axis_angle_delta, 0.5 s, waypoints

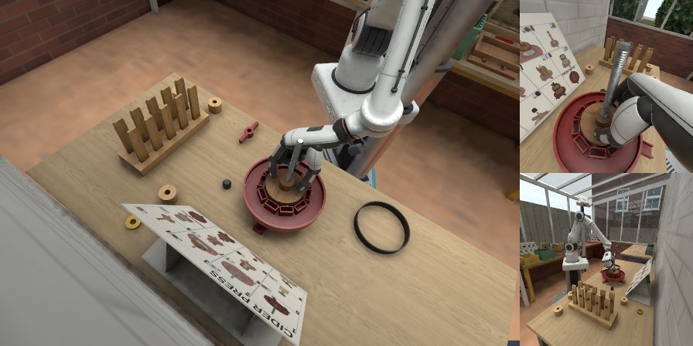R 426 397 127, 26 31 -91, 77 -64 0, 37, tips 21 26 177, 21 106 178, 9 61 99, -14 58 86, -31 57 78. Base. Camera 635 768 783, -17 -51 -84, -98 20 8

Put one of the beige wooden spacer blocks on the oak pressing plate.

position: -1.0 -1.2 4.2; gripper: 3.6; thumb: 0.0 0.1 0.0; index: 0.0 0.0 0.0; middle: 0.0 0.1 0.6; ring: 0.0 -0.1 0.7; little: 0.0 -0.1 0.6
